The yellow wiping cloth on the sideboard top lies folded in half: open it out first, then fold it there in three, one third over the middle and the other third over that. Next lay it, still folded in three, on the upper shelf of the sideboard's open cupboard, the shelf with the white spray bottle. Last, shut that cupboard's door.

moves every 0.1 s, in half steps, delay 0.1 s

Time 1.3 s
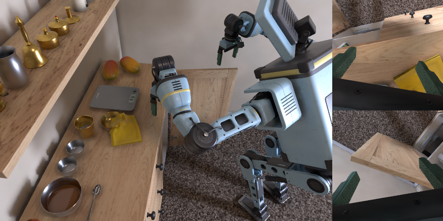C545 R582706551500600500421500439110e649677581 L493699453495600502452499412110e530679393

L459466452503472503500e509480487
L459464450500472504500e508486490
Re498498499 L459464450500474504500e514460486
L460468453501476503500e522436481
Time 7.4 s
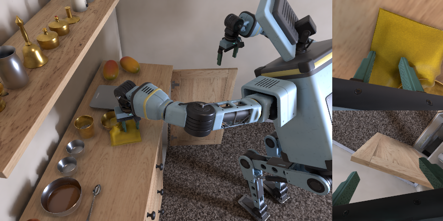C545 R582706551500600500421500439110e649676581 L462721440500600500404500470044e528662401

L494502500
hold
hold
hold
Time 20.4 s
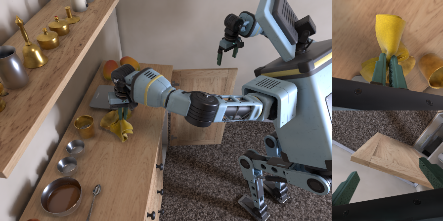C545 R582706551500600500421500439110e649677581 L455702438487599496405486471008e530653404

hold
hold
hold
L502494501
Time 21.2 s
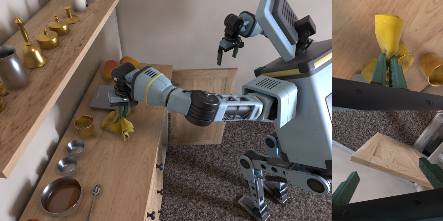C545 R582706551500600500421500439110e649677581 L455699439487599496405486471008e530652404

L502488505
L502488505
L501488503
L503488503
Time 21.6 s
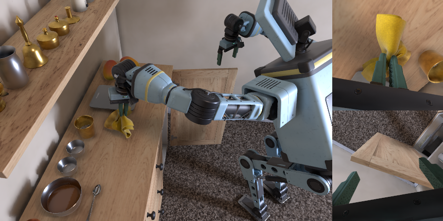C545 R582706551500600500421500439110e649677581 L456697440486599496405486471008e530651405

L506490502
L506490502
L504490500
L504490500
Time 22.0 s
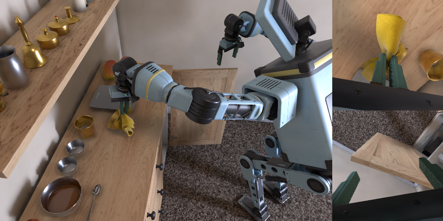C545 R582706551500600500421500439110e649677581 L457695440487599496405486471008e531650405

L506490502
L506490502
L506488500
L506488500
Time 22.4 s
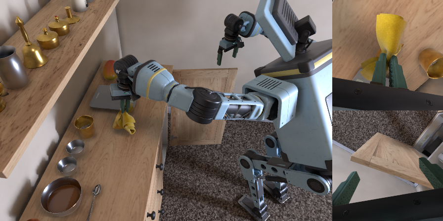C545 R582706551500600500421500439110e649677581 L458693441487599496405486471008e531649404

L504490500
L502494501
hold
hold
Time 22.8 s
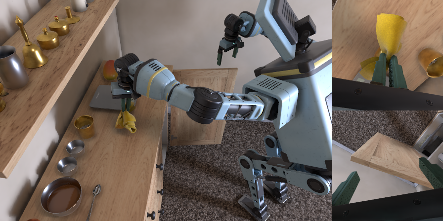C545 R582706551500600500421500439110e649677581 L459691441487599496405486471008e531649404

hold
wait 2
L507498503500510500500
L515498506499518497500
L519498507499522497500
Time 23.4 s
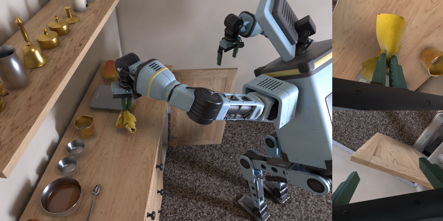C545 R582706551500600500421500439110e649677581 L460691441487599496404486475008e532649403

L518498509499522497500
L516498508497524497500
L514496508497524497500
L514496508499522497500
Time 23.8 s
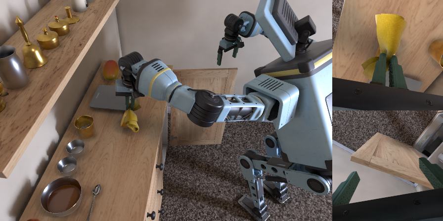C545 R582706551500600500421500439110e649677581 L464691443488599497401488494007e532650401

L517496506499522497500
L517498506497524497500
L516498508497524497500
L514500508499524497500
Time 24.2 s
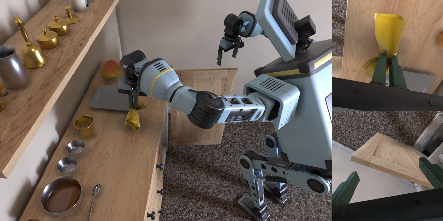C545 R582706551500600500421500439110e649677581 L467690445490599497401490511007e533651400

L510500506499524497500
L508498507499526497500
L505498508498526499500
L506500507498526499500
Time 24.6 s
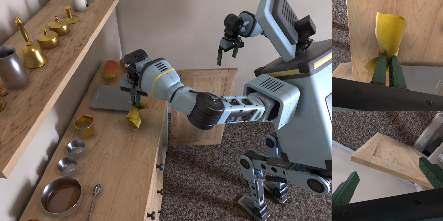C545 R582706551500600500421500439110e649677581 L469690446491600498404492527007e533651400

L506500507499526497500
L508498507499526497500
L507498509499524497500
L507500509498524499500
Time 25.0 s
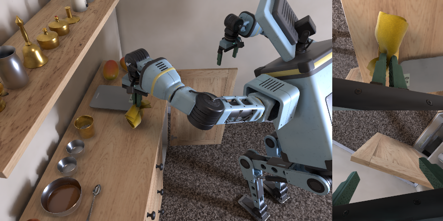C545 R582706551500600500421500439110e649677581 L470690448492600498411494545007e533651400

L508500507498526499500
L509498505499526497500
L509498505499526497500
L508498507499526497500e502494501
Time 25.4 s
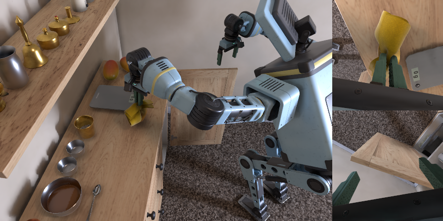C545 R582706551500600500421500439110e649677581 L472690449493600498421495561007e532652400

L507498509498526499500e502494501
L508500507498526499500e500498500
L506500507499524497500
L506500507499524497500
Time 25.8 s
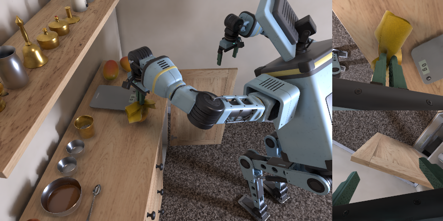C545 R582706551500600500421500439110e649676581 L474690451494600498434497575007e532651400

L508498507499526497500
L508498507500526500500
L507498509500526500500
L508498507499526497500
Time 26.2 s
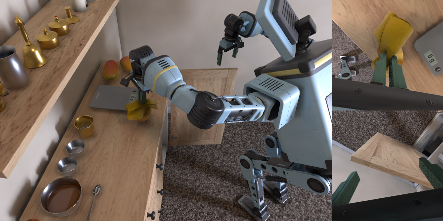C545 R582706551500600500421500439110e649676581 L475690452494600499449498586007e532651400

L508498507499526497500
L506500507499524497500
L504500506498524499500
L503498508500524500500
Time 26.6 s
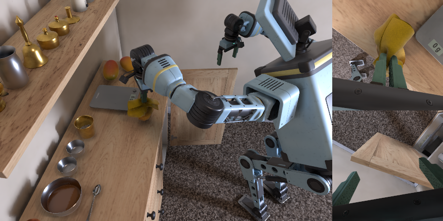C545 R582706551500600500421500439110e649676581 L477690454496600498468500595007e532651401

L505498508501524498500
L506500507501524498500
L506500507501524498500
L506500507501524498500
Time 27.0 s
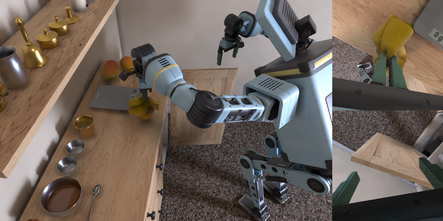C545 R582706551500600500421500439110e649676581 L478690456497600500485500599007e532651401

L506500507500524500500
L506500507500524500500
L504498506499524497500
L506500507499524497500
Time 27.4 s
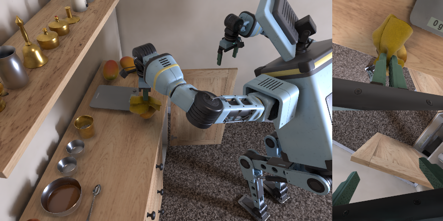C545 R582706551500600500421500439110e649676581 L479690457497600500503500600007e532651402

L506500507501522498500
L506498507501524498500
L506498507500524500500
L506500507500524500500
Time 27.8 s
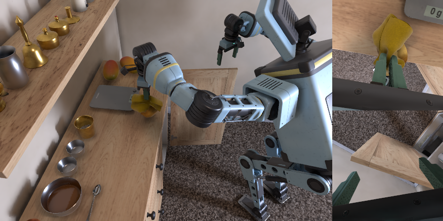C545 R582706551500600500421500439110e649676581 L480690459498600500520500598007e531651402

L504500506501524498500
L504500506499524497500
L504500506499524497500
L506500507500524500500
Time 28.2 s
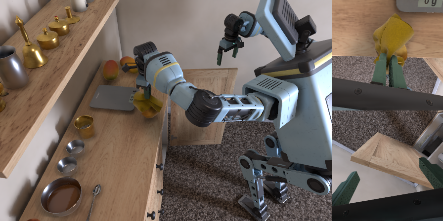C545 R582706551500600500421500439110e649676581 L481690460500600500537500593007e531651403

L506498507500524500500
L505498508501524498500
L505500508501522498500
hold
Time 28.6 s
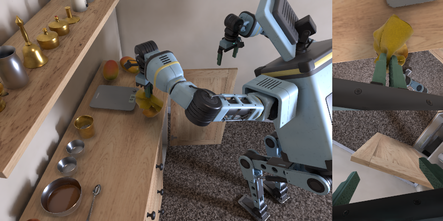C545 R582706551500600500421500439110e649676581 L482690462500600500552500586007e531651403

L502498501500504500500
hold
L500498500500502500500
hold
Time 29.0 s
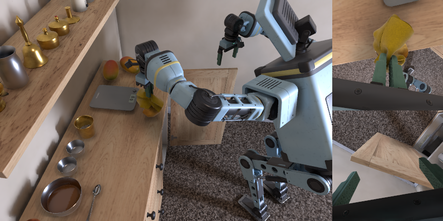C545 R582706551500600500421500439110e649676581 L483690462500600500553500585007e531651403

hold
hold
hold
L497496501
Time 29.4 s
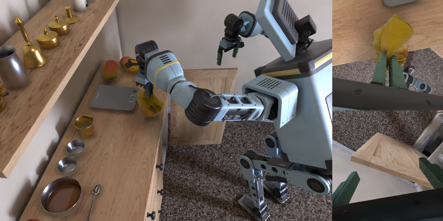C545 R582706551500600500421500439110e649676581 L483690462500600500553500585007e531651403

L496492500
L495490502
L495490502
L493490502
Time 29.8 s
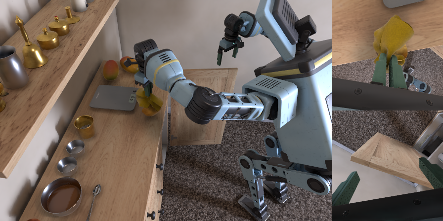C545 R582706551500600500421500439110e649676581 L481688462500600500553500585007e531649405

L492490499
L494490500
L494490500
L494490500
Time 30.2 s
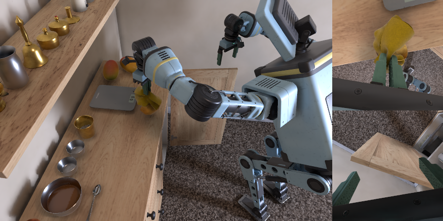C545 R582706551500600500421500439110e649676581 L480686462500600500553500585007e531648406

L494490500
L495490502
L495490502
hold
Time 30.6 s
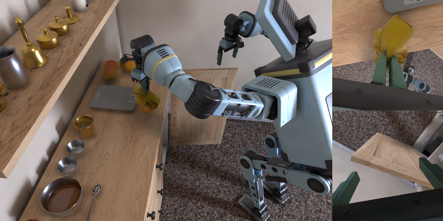C545 R582706551500600500421500439110e649676581 L479684462500600500553500585007e531647407

hold
hold
hold
hold
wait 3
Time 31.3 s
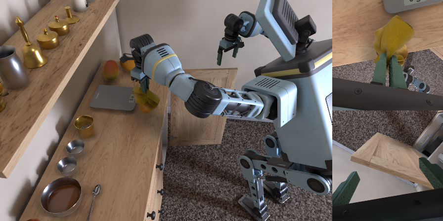C545 R582706551500600500421500439110e649676581 L478684462500600500553500585007e531646408

R500500500500502500460
R501500498497502501460e505490504 L502498501
R501500496496504500460e509486505 L503498503
R503500497493506502465e509490505 L507498505500502500500
R502500494491510501500e510494506 L509498505500504500500
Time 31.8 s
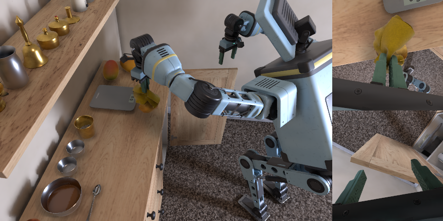C545 R583706551500600498420499441068e650674582 L479683463500600500553500585007e531646408

R503502493489512502500e512496509 L510502506
R501502492487514501500e515494510 L512502509500504500500
R502502490484516502500e515500510 L515500512
R502502488482518502500 L518498515500504500500
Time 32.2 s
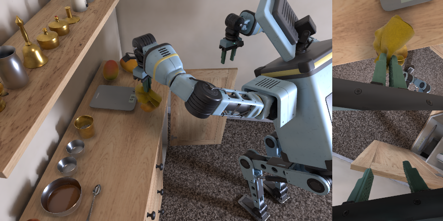C545 R583706549498599489414492449055e653674584 L481684464500600500555500583007e531646408

R502502488482518502500 L520500516501506498500
R502502488482518502500 L520500516501506498500
R502502488481518504500 L522500515500506500500
R502502488481518504500 L525498518500506500500
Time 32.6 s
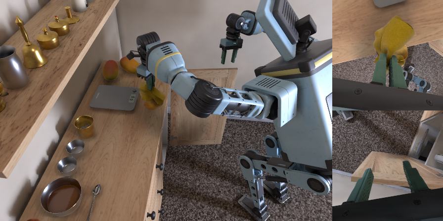C545 R583707547495597478409486461055e655676585 L485684467500600500557500582007e531645408

R502502490484518502500 L525500518500506500500
R502502490484518502500 L523500518500506500500
R502502488482518502500 L523500518500506500500
R502500488482518502500 L523498518500506500500
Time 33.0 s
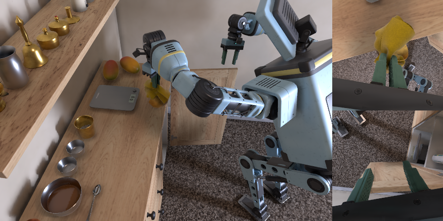C545 R584707544488594467405480476055e659681587 L490684471500600500560500580007e531645408

R502500490483516504500 L521498517501506498500
R500500489481516504500 L521498517501506498500
R501500487482518502500e516530508 L524500516500506500500
R502500490482518502500e517532506 L524500516
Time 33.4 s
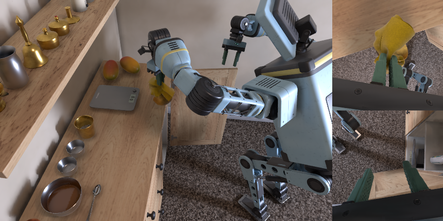C545 R584707542482588456403476491055e662686589 L495684475500600500563500577007e532643409

R502500490484518502500 L522500515500506500500
R501500492484518502500 L521498519
R502504490482518502500 L523500519501506498500
R502500490481518504500 L523500519500506500500
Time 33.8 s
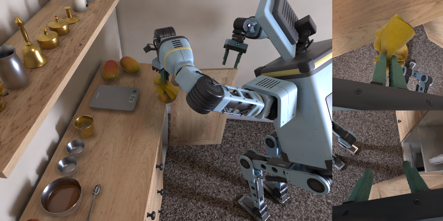C545 R584707539473581448404474510055e667693591 L500684479500600500566500575007e532642410

R502500490481518504500 L523500518500506500500
R501500492482516502500 L523500518500506500500
R501500492482516502500 L521500517500506500500
R502498490483518504500 L523500518500506500500
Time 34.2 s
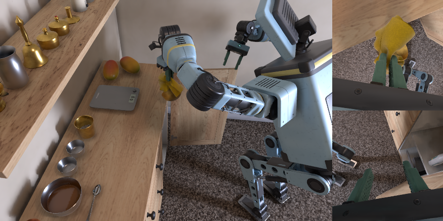C545 R585707538465574442406475525055e671697592 L505684482500600500569500573007e532641411

R501500492483518504500 L525498518501506498500
R501500492482518502500 L523498518501506498500
R501500492482518502500 L521500519500506500500
R501500492482518502500 L523502518500506500500
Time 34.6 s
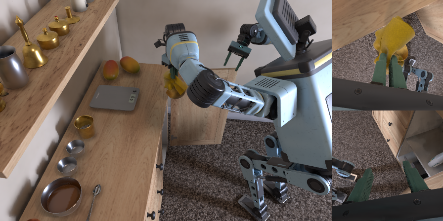C545 R585707535454564438412478542055e678703593 L510684487500600500572500570007e533639414

R501498492484518502500 L525500518500506500500
R500498494484518502500 L523500518500508500500
R500498494481518504500 L521502517500508500500
R500500494481518504500 L521504517500510500500
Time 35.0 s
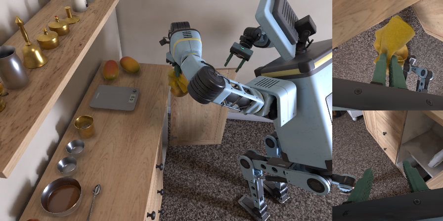C545 R585707534445555438419482556055e683708592 L516684491500600500575500567007e533637416

R500500494484518502500 L521502517500510500500
R501500492484516502500 L521502517501510498500
R501500492482516502500 L523504518501510498500
R500500494482518502500 L521504517500510500500
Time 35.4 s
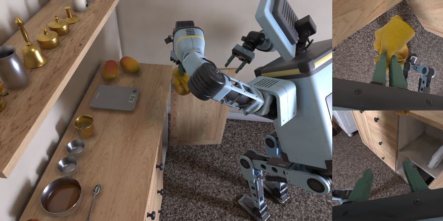C545 R585707532436547439427488567055e686711592 L520685494500600500578500562007e533636418

R502500494484518502500 L521504517500510500500
R502502494486516503500 L522504515500510500500
R500502496489512502500 L524506516500508500500e506488513
R499500497490510503500 L524506516500508500500
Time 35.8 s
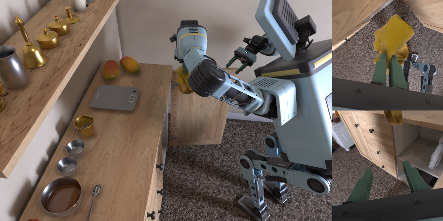C545 R585707531427538443437496578055e691716591 L525686498500600500583500556007e534633422

R501498498493508502500 L521506517500510500500
R501500498494506500500 L522506515500510500500
L524506516501510498500
L523504518501510498500
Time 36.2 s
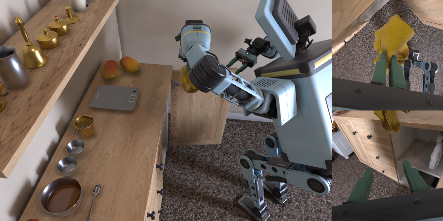C545 R585707530424535445441500581055e692717590 L529687501500600499586500551007e534632424

L521504519500510500500
L521506517500510500500
L524506516502510501500
L523504518502510501500
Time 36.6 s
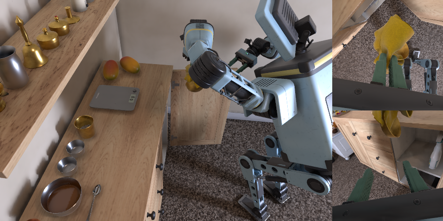C545 R585707530424535445441500581055e692718590 L535689505500600500589500545007e535630428

L521504519500510500500e498500521
L521506519500508500500e494506521
L521506519500508500500e492506521
L523504518501510498500e497502520
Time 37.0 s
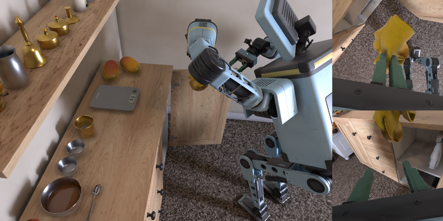C545 R585707531424535445441500581055e692718590 L539690509500600500592500540007e534631432

L523502518501510498500e495506519
L521504517500508500500e490514520
L521506517500508500500e492510521
L522508515500510500500e496506522
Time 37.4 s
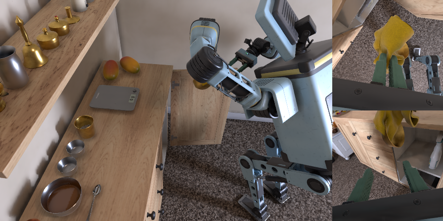C545 R585707530424535445441500581055e692718590 L545691513500600500594500534007e533633437

R501498498499500502500 L522506515500510500500e497504520
L520506514500508500500e495508519
R500500500 L518506515500508500500e495508519
L517506513501506498500
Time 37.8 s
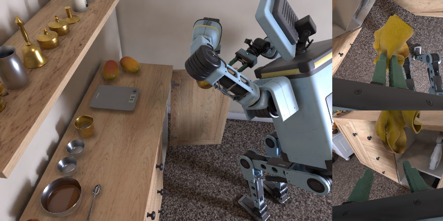C545 R585707530424534445441500581055e692718590 L549693516500600500596500528007e532634442

L515504512501506498500
L513504509500506500500
L512504509500506500500e497508514
L510502508e491514512
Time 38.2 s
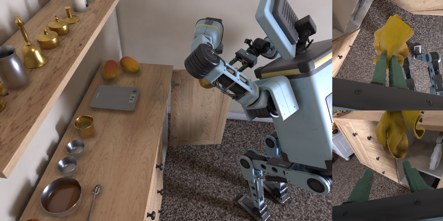C545 R585707530424534445441500581055e692718590 L552694519500600500597500524007e532634445

L507500505500502500500e492514510
L503500503500502500500
L504502501
L502500501
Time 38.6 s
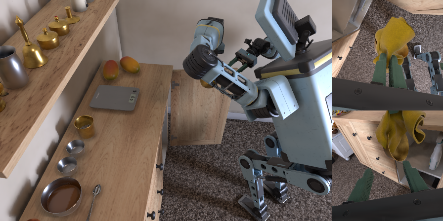C545 R585707530424534445441500581055e692718590 L553694520500600500597500523007e531636446

hold
hold
hold
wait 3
R500500500502500501483 L500498500500502500500
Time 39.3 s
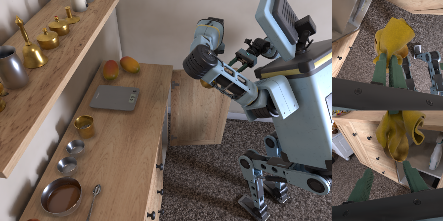C545 R585707530424534445441500581055e692718590 L554694520500600500597500523007e531636446

R498500499504498501500 L501496498500504500500
R497502497505496504500 L501494498500504500500
R495502496508494507500 L501494496500506500500
R495502496511492511500 L501492496500506500500
